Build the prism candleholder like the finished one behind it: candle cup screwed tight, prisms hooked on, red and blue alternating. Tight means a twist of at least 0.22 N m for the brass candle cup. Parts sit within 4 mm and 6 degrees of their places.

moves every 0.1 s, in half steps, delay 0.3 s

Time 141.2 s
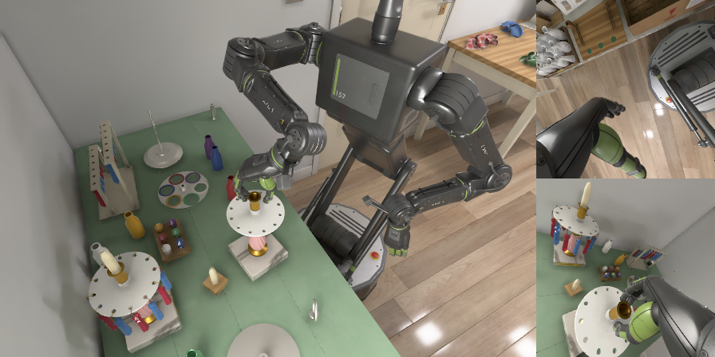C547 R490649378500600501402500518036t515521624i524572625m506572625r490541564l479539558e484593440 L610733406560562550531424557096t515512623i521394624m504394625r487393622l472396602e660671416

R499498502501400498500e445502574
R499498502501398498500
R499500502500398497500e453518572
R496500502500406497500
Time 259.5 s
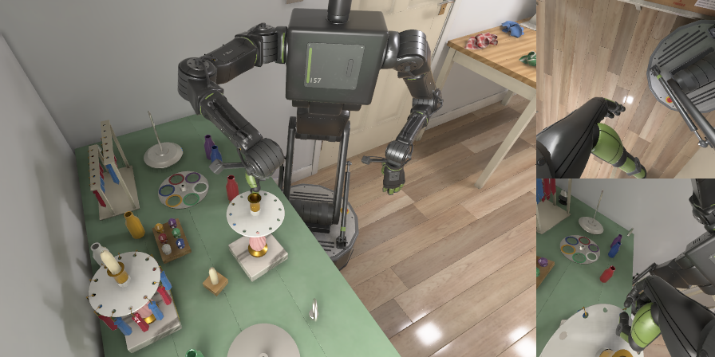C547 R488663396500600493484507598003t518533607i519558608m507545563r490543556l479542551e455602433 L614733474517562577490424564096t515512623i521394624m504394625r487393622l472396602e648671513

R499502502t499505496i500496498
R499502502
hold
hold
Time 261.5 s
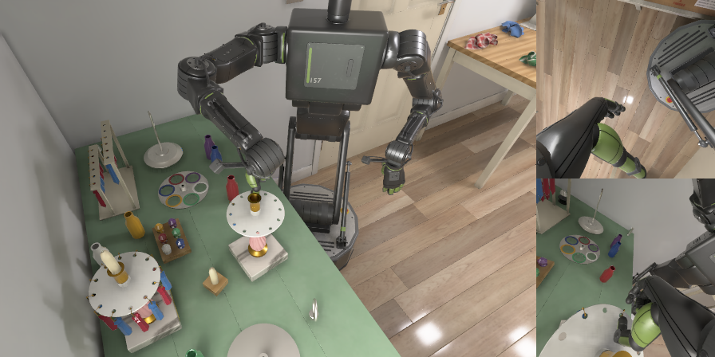C547 R488663396500600492484507598014t518526607i518566608m507543574r490540565l478539557e455602434 L614733474517562577490424564096t515512623i521394624m504394625r487393622l472396602e648671513

Rl501500501
hold
hold
R500498500
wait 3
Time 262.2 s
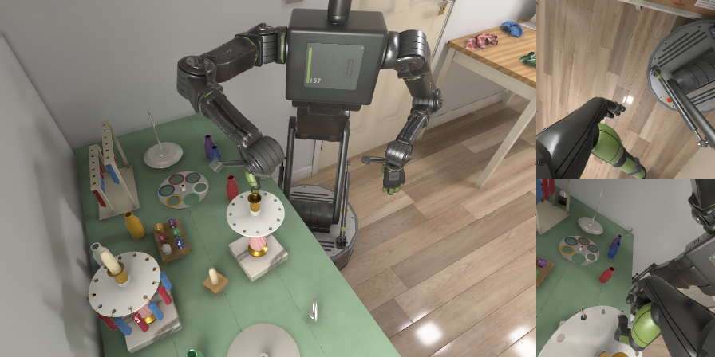C547 R488662396500600493484507598012t518528607i518566608m507543574r490540566l479539559e455601434 L614733474517562577490424564096t515512623i521394624m504394625r487393622l472396602e648671513

R483494507500512500500
R465490514500524500500
R450488518498534499500
R443488521498542499500
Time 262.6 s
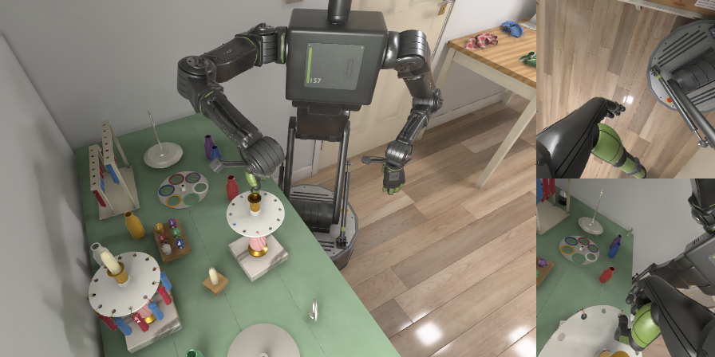C547 R488662396499600493485507599012t518528607i518566608m507543574r490540566l479539559e455601434 L614733474517562577490424564096t515512623i521394624m504394625r487393622l472396602e648671513

R437488524497550500500e444492548
R437490524497556500500
R437490524497558500500
R438490525499556502500
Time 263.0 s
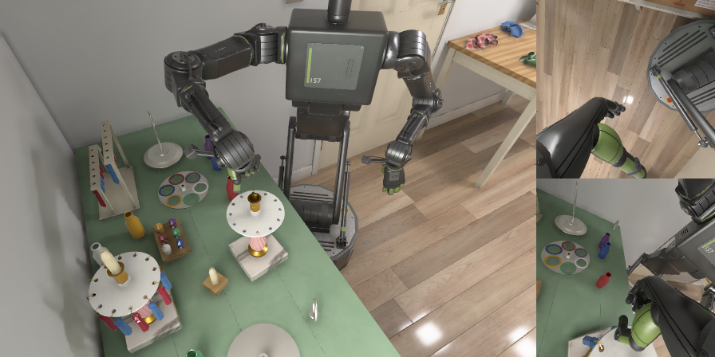C547 R477660400498600492513508599012t518528607i518566608m507543574r490540566l479539559e445601440 L614733474517562577490424564096t515512623i521394624m504394625r487393622l472396602e648671513

R441490524499556502500
R442492523497558500500e457496560
R443492521497558500500
R443492521498556503500
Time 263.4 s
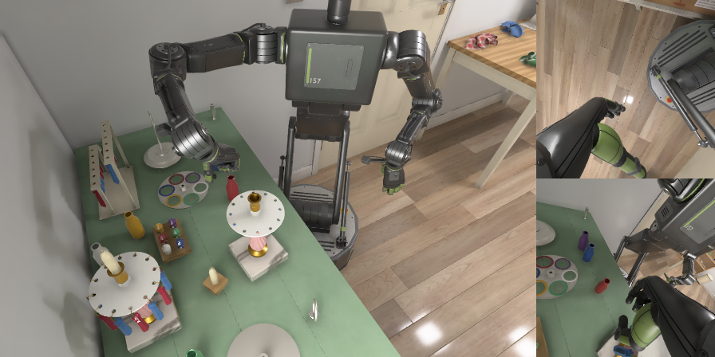C547 R463658405494600492554510584012t518528607i518566608m507543574r490540566l479539559e434601452 L614733474517562576490424564096t515512623i521394624m504394625r487393622l472396602e648671513

R445494522498556503500
R446494520499558502500
R446494520500558503500
R448494522499558504500
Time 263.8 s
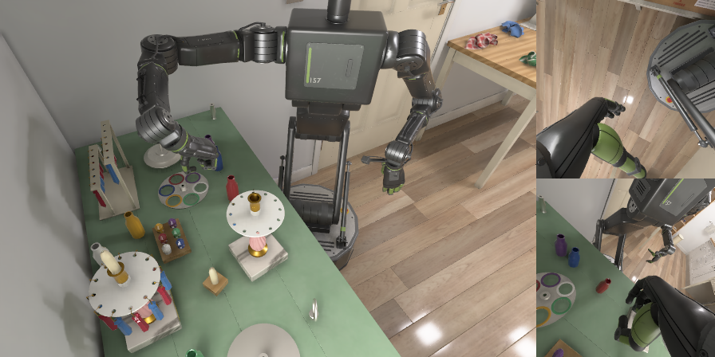C547 R450657410490599495584512553012t518528607i518566608m507543574r490540566l479539559e425601466 L614733474517562576490424564096t515512623i521394624m504394625r487393622l472396602e648671513

R448494522498558503500
R449494520499558502500
R449494520500558503500
R450494521502556504500
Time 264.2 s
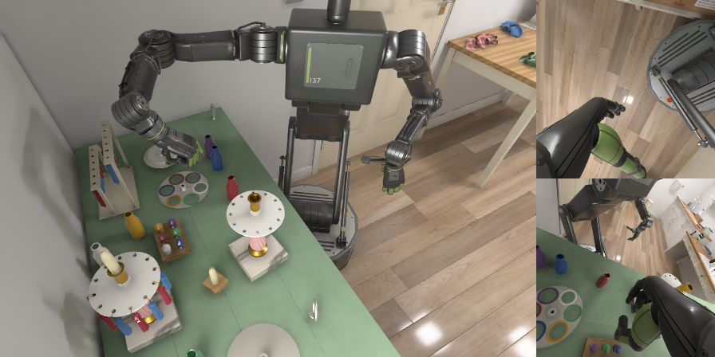C547 R438656415487599499598513511012t518528607i518566608m507543574r490540566l479539559e419603479 L614733474517562576490424564096t515512623i521394624m504394625r487393622l472396602e648671513

R450494521500556503500
R452496520499556504500
R452496520499558504500
R452496520502558504500
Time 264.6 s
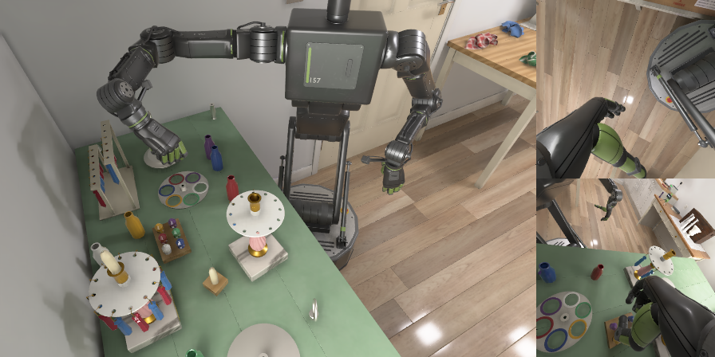C547 R426655420487599506594515468012t518528607i518566608m507543574r490540566l479539559e417606492 L614733474517562576490424564096t515512623i521394624m504394625r487393622l472396602e648671513

R450496521503558502500
R452496520500556503500
R452496520500556503500
R453498521503558502500
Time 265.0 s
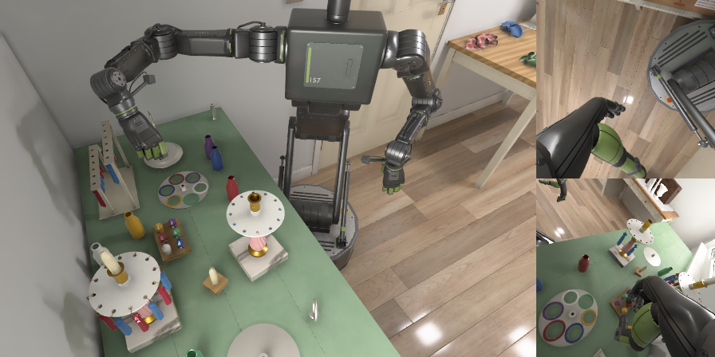C547 R415655425489599512571517431012t518528607i518566608m507543574r490540566l479539559e416609503 L614733474517562576490424564096t515512623i521394624m504394625r487393622l472396602e648671513

R453498521503558502500
R452498522503558502500e505516528 Le499500502
R452498522502558501500
R455498522502556501500
